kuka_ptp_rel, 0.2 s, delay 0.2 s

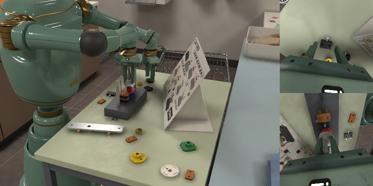R joints 99 9 -98 99 -120 98 -32, 415 25 117, 0 0 -100, -100 -4 0, 23. L joints 52 53 -54 110 103 -116 -57, 443 286 31, 0 0 -100, 60 -80 0, 57. Torso joints 307. Base. Camera 814 -1149 662, -26 86 -44, 96 29 0

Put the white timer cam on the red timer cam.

R: PTP_REL {A1 -0.34, A2 -0.13, A3 -0.23, A4 -0.20, A5 -0.22, A6 -0.31, A7 0.12}
R: GRIP(11.8)
